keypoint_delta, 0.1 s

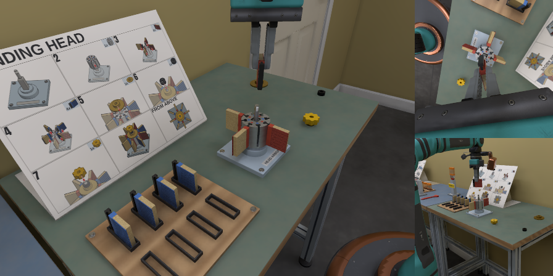R 89 190 491, -1 100 -1, -99 0 11, 10. Camera 408, -3 59 81, 100 4 0

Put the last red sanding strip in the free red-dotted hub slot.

R520519530490500494516500510
